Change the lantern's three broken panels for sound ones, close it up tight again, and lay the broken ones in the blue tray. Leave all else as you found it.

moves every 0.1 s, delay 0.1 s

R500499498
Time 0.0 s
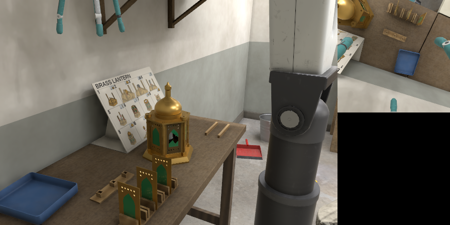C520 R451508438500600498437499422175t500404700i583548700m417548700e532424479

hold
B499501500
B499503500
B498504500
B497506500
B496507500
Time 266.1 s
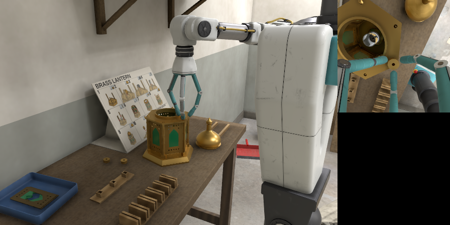C520 R512582476502600500583498444029t500479699i518511699m482510699e601517500

R500502499500428500500e505502500
R500502498500449500500
R501500498500473500500
R500499498
hold
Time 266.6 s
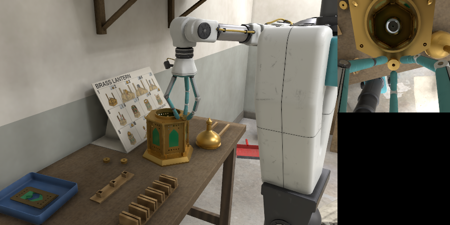C520 R512583475501600502596498528029t500479699i518511699m482510699e600518500

hold
R500499499
Rt500504500i497498500m503498500
hold
Rt500504501i497498501m503498501
Rt500500501i497498500m503498500
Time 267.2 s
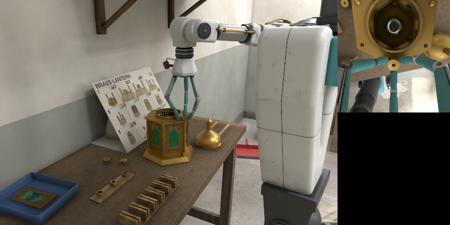C520 R512583475501600502596499530023t500482699i516509699m485509699e600518500

Rt500499500i496498500m504498500
Rt500503499i499499499m501499499
Rt500508498i493496498m507496498
Rt500513496i487493495m513493495
Rt500514496i483491494m517491494
Ri484491494
R501499498500513500500
R500499498500537500500t500512496
R500499498500558500500i484493494
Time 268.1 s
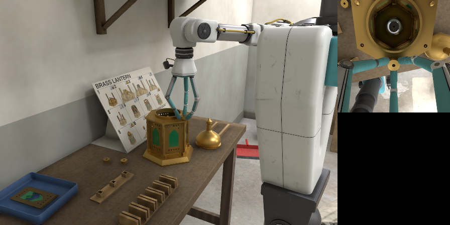C520 R512583475501600502596499527019t500484699i514507699m487508699e600518500

R500498498500571500500e502497499
R500498498500575500500
R500498499501576500500i483495494m515489494
R500499499501576500500
R500499499500576500500
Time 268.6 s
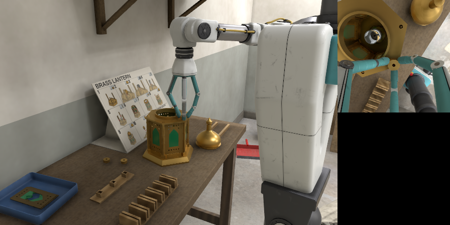C520 R512583476502600500577499436018t500484699i514507699m487509699e601517500

R499499498500576500500e503499500
R499498498500577500500
R499498499500577500500
R500498499500576500500
R500499499500576500500e502499499
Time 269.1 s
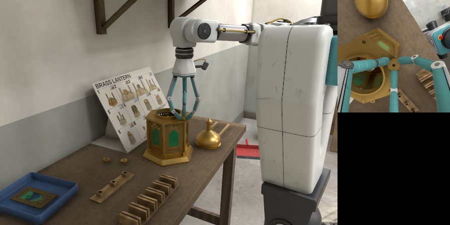C520 R512583477501600498477499403019t500484699i514508699m487508699e600517500

R500499499500576500500
R500498499500577500500i482494494m515490494
R500498499500577500500e502498499
R500498499500576500500i483495494m514490494
R500498499500576500500i483496494m514490494
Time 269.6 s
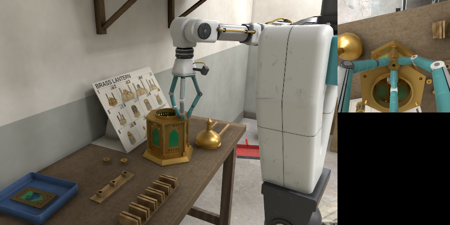C520 R513583477499600498402499478017t500486699i513508699m488508699e601517500

R500499499500576500500
R500499500500577500500e503497499
R500499500500577500500
R500498499500577500500
R501499499500576500500
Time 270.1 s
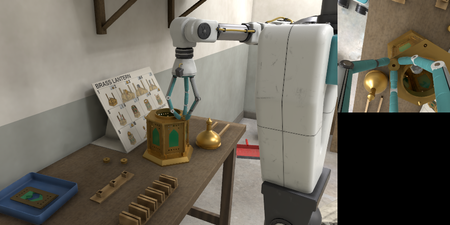C520 R514583476498600500437499578018t500485699i513508699m486508699e601516500

R501499499500576500500
R501499499500576500500e503497499
R501499499500576500500m516491493
R501498498500563500500
R501498498500540500500i487492495
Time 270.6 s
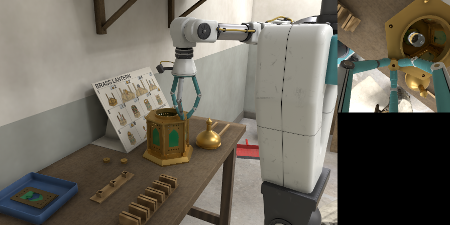C520 R513583475499600501542499591015t500487698i510510698m488507699e601516500

Rt500508498i490493496m513492495
Rt500506498i492494497m510494496
Rt500507498m510493496
Ri490493497
Rt500506498i493495497m508494497
R500499498500498500500t500502499i497498499m503498499
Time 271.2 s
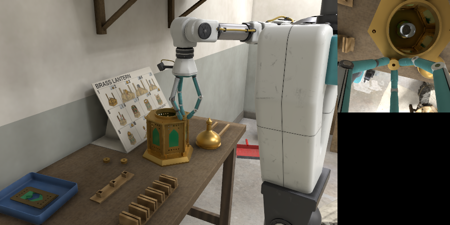C520 R513583475499600501571499571018t500484699i512511699m488509699e601516500

R500498498500492500500t500499500i500501500m500500499
R500497498501472500500i501501500m499500500
R500496499501450500500t500499500i502501500m499501500
R500496499501433500500t500498500i502500500m499501500
R500496499500427500500t500498500i502500500m498502500e501499499
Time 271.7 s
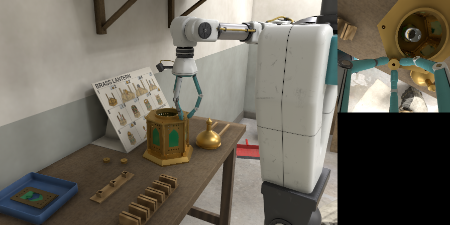C520 R513582475499600502541499591023t500482699i514512699m485510699e601516500

R500497498500425500500e501499499
R500498498500425500500i501500500m498501500
R500499498500424500500t500499500i502499500m498500500
R500499499500424500500
R500499499500424500500i502499500e503501500
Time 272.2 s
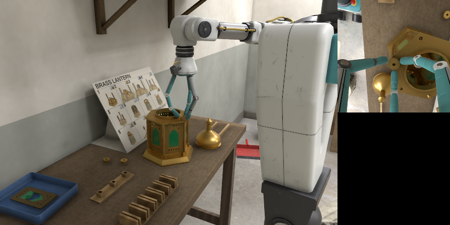C520 R514582476498600500437499578028t500480699i516512699m483511699e601516500

R500498499500425500500
R500498499501425500500i501499500
R500498499501425500500e501500499
R500499498501424500500
R500499498500424500500
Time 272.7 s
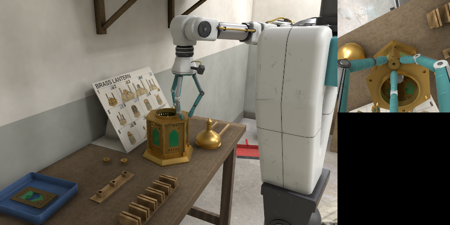C520 R513581477499600498402499479029t500479699i518510699m482511699e601517500

R500500498500424500500
R500499499500425500500e503502500
R500499499500425500500
R500498498501425500500
R500498499501424500500e502498499
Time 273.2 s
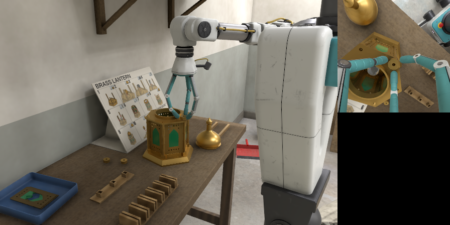C520 R512582477501600498475498403029t500479699i518510699m482511699e601517500

R500498498501424500500
R500499498500424500500
R500500498500425500500
R500501499500425500500
R501501499500424500500
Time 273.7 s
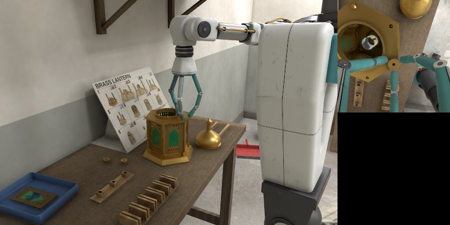C520 R511582476502600500575499434029t500479699i518510699m482511699e600517500

R501502498500424500500e505502500
R500502498500428500500
R500501498500449500500
hold
hold
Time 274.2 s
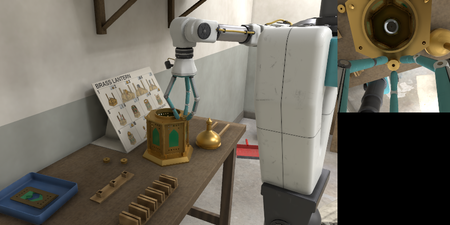C520 R512583475501600502597499524029t500479699i518510699m482511699e600519500

R500499499500498500500
hold
hold
R500499498
Rt500504500i496498500m504497500
hold
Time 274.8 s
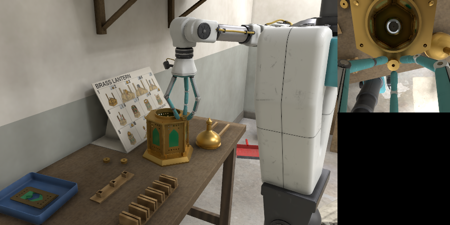C520 R512583475501600502596499528029t500479699i518510699m482511699e600519500

Rt500504500i496498500
Rt500499500i496498500m500499500
R500499499500513500500t500499500i500500501
R500499499500536500500t500505498i495497498m506496498
R500499498500558500500t500510497i490494496m512493496e504499499
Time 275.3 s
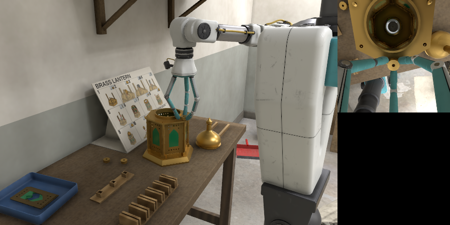C520 R512583475501600501598499521023t500481700i515508700m485509700e600519500

R501499498501571500500t500506498i493496497m508496497
R501499498501575500500t500506499i491497497m508494497
R501499498501576500500t500507498i489497496m509492496e505499500
R500499498500576500500t500508498i487497496m510492496
R500498498500576500500t500510497i486496495m512491495
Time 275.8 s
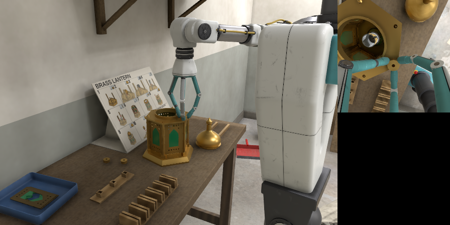C520 R512583476502600500569499427019t500484699i514506699m486509699e601518500

R500498498500576500500t500511497i485495495m514490495e502498499
R500499498500576500500i484494494m515489494
R499499498500576500500
R499499498500576500500
R499498498500576500500i484495495e503498500
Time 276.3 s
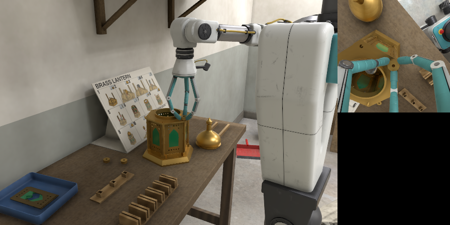C520 R512583477501600498465499406018t500484699i514507699m486508699e601518500

R499498498500576500500
R499498498500577500500
R499499499500577500500
R500499499500576500500e502498499
R500498499500576500500
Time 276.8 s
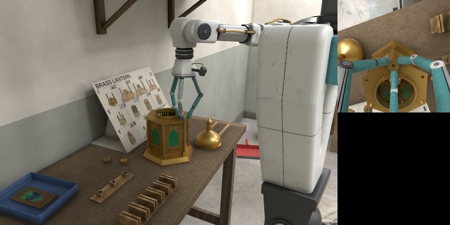C520 R513583477499600498401499490018t500484699i514506699m487509699e600518500

R500498499500576500500t500511496i483497494m511487494
R500498499500577500500i483498495m505481495
R501498500500577500500t500513496i486500496m500478496e504498499
R502498500500577500500i487501496m503477495
R503498500500576500500t500512496m506478494
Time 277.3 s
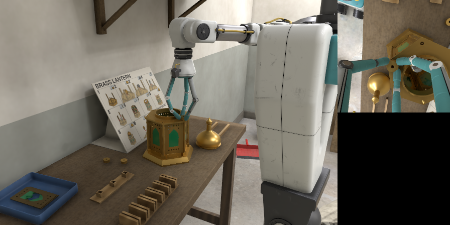C520 R513583475498600500446499584017t500484699i510506698m491513699e600517500

R503498499500576500500
R504498498500576500500i490498497
R504498498500577500500e504497499
R503498497500563499500t500513496i489503497
R502498497500540499500t500512496
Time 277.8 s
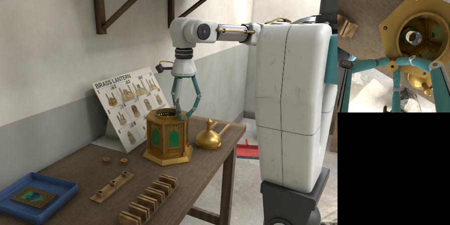C520 R513583475499600502552499586016t500484699i510505698m491513698e601517500

hold
Ri491498497
hold
hold
R502498495500497500500t500510497i494498498m506485496
R502497495500491500500t500503499i498499499m502495499
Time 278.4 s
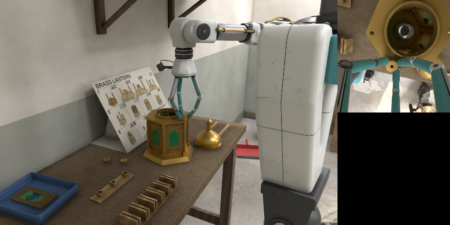C520 R513583476500600502571499570017t500483699i509508698m490512699e601516500

R502496495500471500500t500499500i500501500m499500500
R501495496500449500500t500499500i501501500m499500500
R501495496500433500500t500499500i501501500m498500500
R500496498500427500500t500498500i501500500m498501500e502500499
R500497498500425499500i501499499e503499500
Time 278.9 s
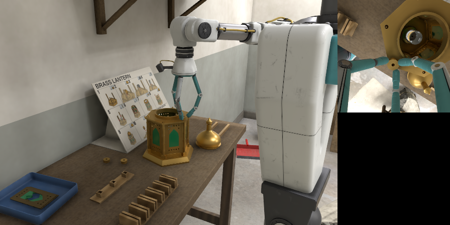C520 R513582475499600502531499595022t500481699i512511699m488513699e601516500

R500498499500425499500t500499500
R501498498500424500500t500501500
R500498499500424500500
R501499499500424500500e503500499
R500499499500425500500
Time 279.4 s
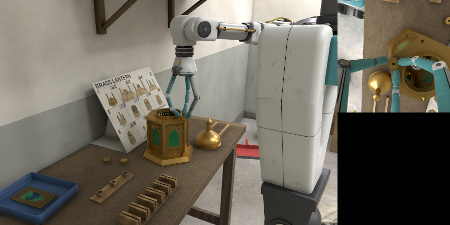C520 R514582476498600500429499571024t500481699i513510698m486514699e601517500

R500499499500425500500
R500499498500425500500
R500499498500425500500
R500499498501425500500e503501500
R500499499501424500500
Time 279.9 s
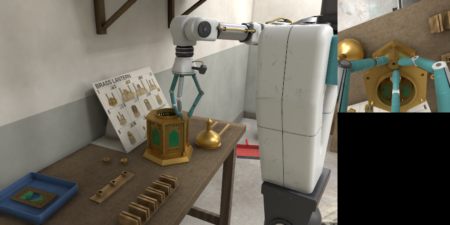C520 R513582477499600498405498469024t500481699i513510698m486514699e601517500

R500499499501424500500
R500498499500424500500
R500498498500425500500e501499499
R500499498500425500500
R500499498501425500500
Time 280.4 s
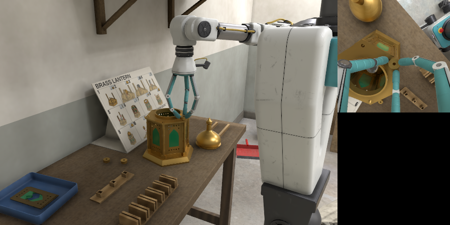C520 R512582477501600498485498401024t500481699i513510698m486514699e601518500

R500501498500425500500i502500501m499500500
R500501499500424500500t500499500i503501501m498499500
R500502499500424500500e503501499
R500502499500429500500
R501502498500449500500
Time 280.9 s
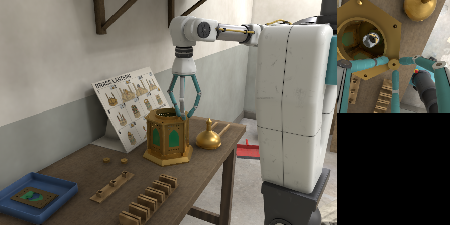C520 R512582476502600500581498442025t500481699i515511699m485513699e600519500

hold
R500499499i502500500m498499500
Rt500499500m498498500
Rm498498500
Ri501500500
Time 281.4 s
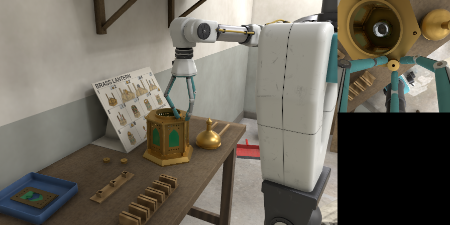C520 R512583475502600501599498483028t500479699i517511699m483511699e600519500

Rt500504500i497497500m503497500
hold
Rm504498500
Rt500504500i497498500m499500500
Rt500499500i496498500m499500500
Rt500501500i499500500m502499500
Rt500506498i493496497m510494497
Rt500509497i489494496m513493496
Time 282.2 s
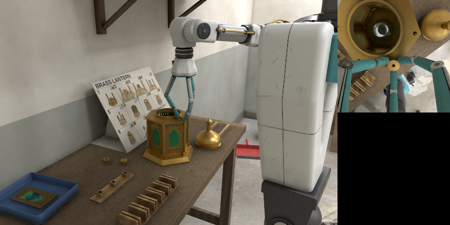C520 R512583475502600501598498483022t500483699i514508700m484509700e600519500

R500499498500513501500t500510497i487493495m514492495
R500499498501536500500t500510497i486493495m514492495
R501499498501558500500m514491494
R501499498500570500500e502498499
R501499498500575500500t500510496i485494494m514490494
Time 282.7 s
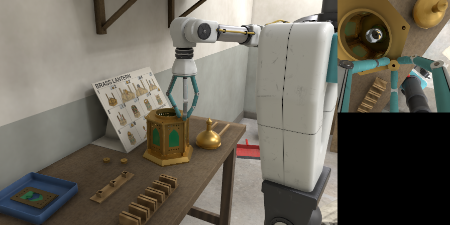C520 R512583476502600501582499443018t500485699i514507699m486509699e600519500

R501498498500576500500t500512496i482493493m516489493
R501499497500576500500t500514495i480492492m518487492
R500499497500576500500i479492492m519487492e504499500
R500498497500576500500
R500498497500576500500
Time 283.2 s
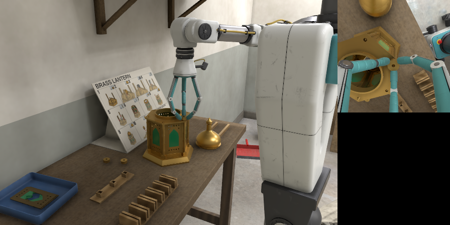C520 R512583477501600498486499401018t500485698i513506698m486508699e601519500

R500498497500576499500
R500499498500576499500e503499500
R499499498500576500500
R499498498500576500500
R499499498500576500500i482494493m518488492e502498499
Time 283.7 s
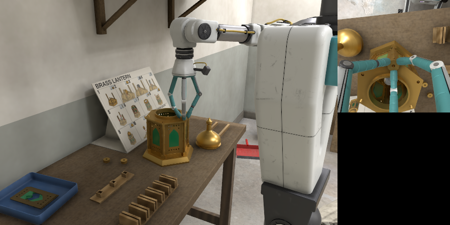C520 R513583477499600498405499469015t500486698i512506698m487508699e600518500

R499499499500576500500
R499499499500576500500t500510497i485497495m516489493
R499499499500576500500t500512496i483496494m518487492
R499499499500576500500t500507498i487499496m513489494e504499500
R500499499500576500500t500508498
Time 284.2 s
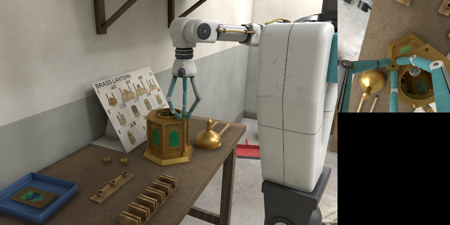C520 R514583475498600499430499571015t500486698i512505698m487509699e600518500

R500499499500576500500m514488494
R500499499500576500500i485499496
R500499499500576500500t500510497i482500495m514484493e503497499
R500499498500500500500t500512496i479502494m514480492
Ri478504494m513478492
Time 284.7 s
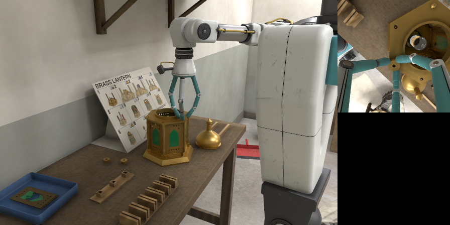C520 R513583474499600501530499596018t500485699i514502698m489514699e600517500

Ri479505494m511476492
hold
hold
R502497498t500511497i483499495m517483493
R502490498t500505499i491501498m507491497
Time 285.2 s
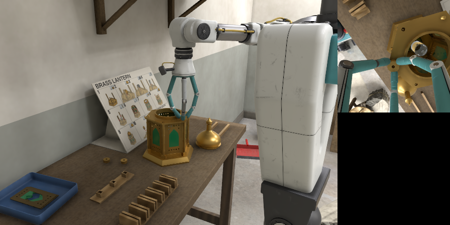C520 R513583475498600501500499600018t500486698i512506698m485510699e600517500

R501481498t500499500i501500500m500499500
R497473497500497500500m499500500
R489471496500493500500t500495501i505501501m496504501
R476479495500485500500t500492501i509505501m493504501
R464489494501478500500t500492501i508506501m495502500
